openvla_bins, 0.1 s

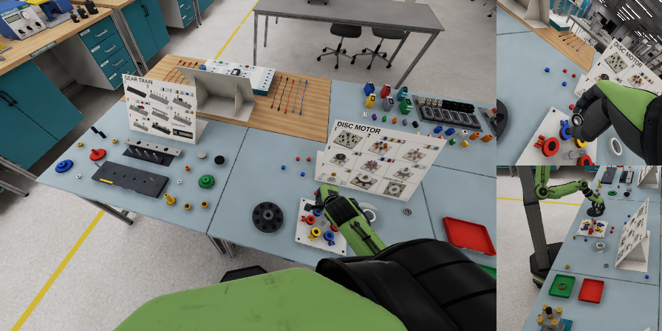R 275 144 731, 3 55 84, 31 -80 51, 24, tips 15 24 124, 24 63 125, 6 64 125, -10 43 56. Base. Head -10 56. Camera 819, 0 -56 -83

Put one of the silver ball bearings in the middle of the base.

133 132 125 128 129 130 25 128 128 128 128 128 128 128 128 128 128 128 128 128 128 128 128 128
